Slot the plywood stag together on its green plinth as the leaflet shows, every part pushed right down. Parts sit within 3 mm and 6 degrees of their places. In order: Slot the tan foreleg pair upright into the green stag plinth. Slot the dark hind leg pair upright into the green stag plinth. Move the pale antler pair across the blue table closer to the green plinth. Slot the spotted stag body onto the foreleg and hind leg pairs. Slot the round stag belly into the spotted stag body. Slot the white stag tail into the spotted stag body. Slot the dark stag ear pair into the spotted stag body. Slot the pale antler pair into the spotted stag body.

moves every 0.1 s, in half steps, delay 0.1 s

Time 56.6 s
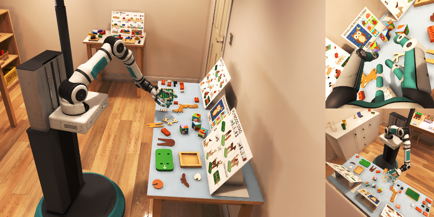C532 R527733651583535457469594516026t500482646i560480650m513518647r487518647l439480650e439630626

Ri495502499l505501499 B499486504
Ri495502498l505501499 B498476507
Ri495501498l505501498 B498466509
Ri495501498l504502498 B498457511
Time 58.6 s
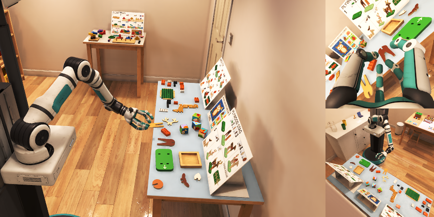C532 R491733581590535473467594510026t500482646i549484647m513518647r487518647l451484647e409630540

hold
hold
hold
hold
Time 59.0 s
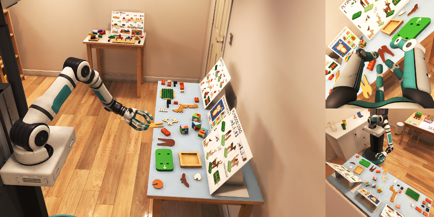C532 R491733582590535473466594510026t500482646i549484647m513518647r487518647l451484647e409630540

hold
hold
R495510518499494493500
R494524539496486487500
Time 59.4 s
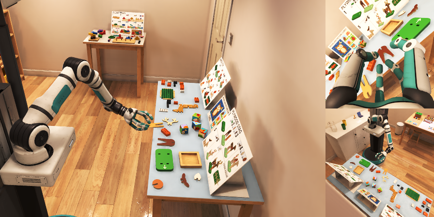C532 R491733581590535473466594510026t500482646i549484647m513518647r487518647l451484647e409630540

R488536559496478482500
R482544573496472476500
R473554582498468474500
R469560583499468476500
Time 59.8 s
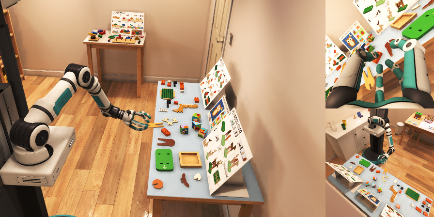C532 R489740594597522486478598503026t500482646i549484647m513518647r487518647l451484647e407643547

R469558574500468477500
R472554563500470480500
R479546548502476484500
R487538535503480489500
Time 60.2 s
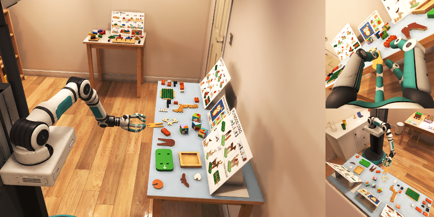C532 R483753611600506508494600499026t500482646i549484647m513518647r487518647l451484647e404662553

R498526521502486493500
R507516510
R508506503
hold
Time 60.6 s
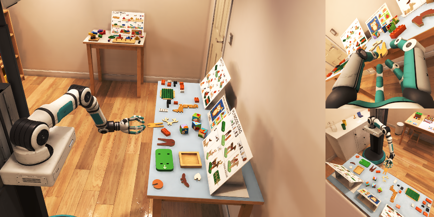C532 R482759617598500518500600500026t500482646i549484647m513518647r487518647l451484647e404672554

hold
hold
hold
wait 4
R523504503
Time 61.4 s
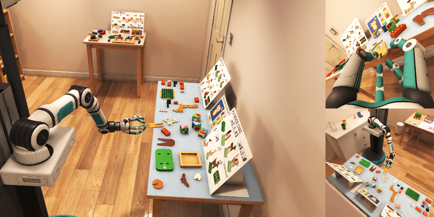C532 R483759617598500518500600500026t500482646i549484647m513518647r487518647l451484647e404673553

R545510506
R554508507
R548502507
R535498505
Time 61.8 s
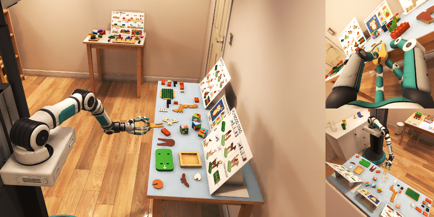C532 R494761619598500517500600500026t500482646i549484647m513518647r487518647l451484647e409679551

R520500503
R508498500
hold
hold
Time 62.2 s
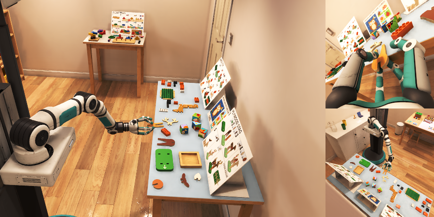C532 R496762620598500518500600500025t500482646i549484647m513518646r487518647l451484647e410680551

R501496499501500499500t500510500m496494500r504495500
hold
Rt500510499r504495500
Rr504495500
R499498499t500505498r504494499
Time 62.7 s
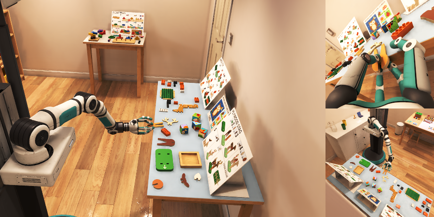C532 R497761620598500518500600501011t500491647i549484647m509513646r490514647l451484647e411680551

Rt500507497r504494499
Rt500508496r503494499
Rt500510495r503494499
Rt500509494r502493499
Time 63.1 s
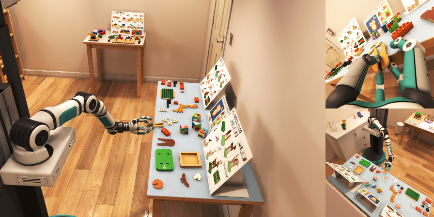C532 R496761620598499518500600501009t500493647i549484647m509513647r492513649l451484647e410681551

Rt500509494r502491498
Rt500508494r502490497
hold
R501494499
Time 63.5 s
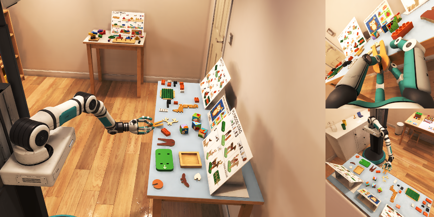C532 R496762620598499518500600501009t500494645i549484647m509514647r493513651l451484647e410681551

R499474499t500500501
R500450497
R513434485503508503500m500497499
R532432467508520506500t500505498m499496499r503493497
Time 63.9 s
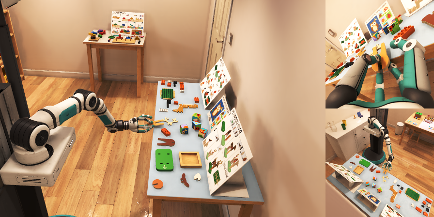C532 R497755619599500517500600501009t500490648i549484647m509514647r492510650l451484647e411671551

R553438454513528510500t500509495
R569448445515534513500t500512492m498496499r503493497
R579454438518538513500
R576458435520538514500
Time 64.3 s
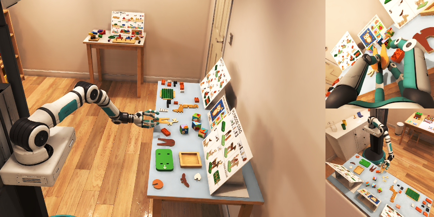C532 R508744610600506499494599510008t500492647i549484647m508513647r492510651l451484647e415664549

R572460433522536517500t500501499
R566460433524536519500t500501500
R562466429525536520500t500503499
R558468427526536522500t500506497
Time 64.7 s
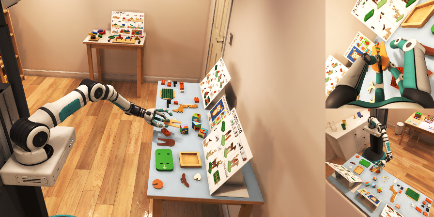C532 R524736595594521474487595528008t500491647i549484647m508513648r492510651l451484647e423658544

R551472423528536523500t500510495m500497499
R541476419528534526500t500512494
R530480416528534526500
R520482414529534527500
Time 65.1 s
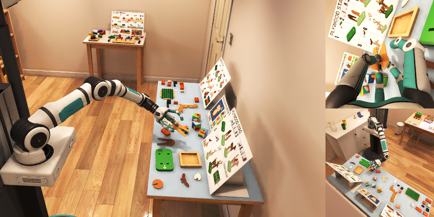C532 R535732578579544457481584551008t500492647i549484647m508513648r492510651l451484647e431651536

R507488415529532530500t500502498
R497492416531530532500t500502497
R482496418529530533500t500503496
R468496417529530533500t500506495
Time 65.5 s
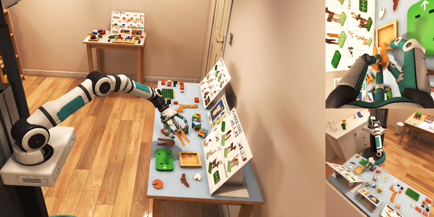C532 R537730560555569453480565573008t500491647i549484647m508513648r492510651l451484647e436640526

R458498421529530530500t500509495
R450498426529528530500t500511496
R450500437529526527500
R453502448526526525500
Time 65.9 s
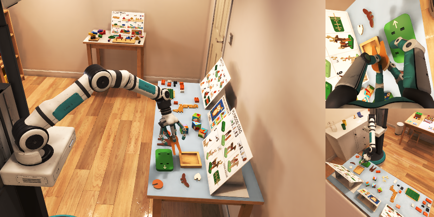C532 R528731543527588462485543589008t500492646i549484647m508513648r492510651l451484647e438626514

R460508461522522520500
R468512470518516513500
R479516481511510509500
R487518490506506506500
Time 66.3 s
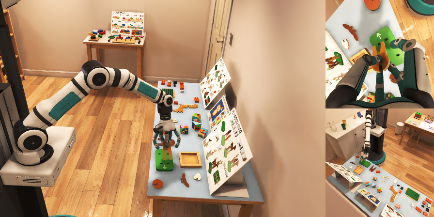C532 R519733535509597476495525597008t500493646i549484647m508514648r492511651l451484647e438619505

R494512494
hold
hold
hold
hold
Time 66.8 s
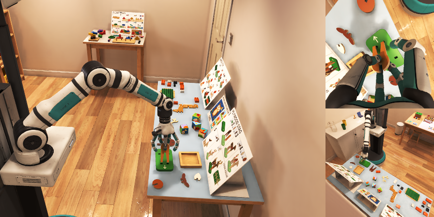C532 R518736534506597478497523597008t500493646i549484647m508514648r492511651l451484647e439620505

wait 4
R499500499503494503500
R500502497506488506500
R500502497507486507500
R500502497507486507500
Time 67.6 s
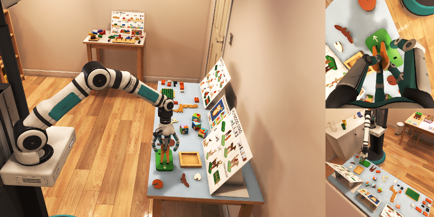C532 R518737534504598480491520598008t500493646i549484647m508514648r492511651l451484647e439620504

R499500499504492504500
hold
hold
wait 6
R499502496501498501500
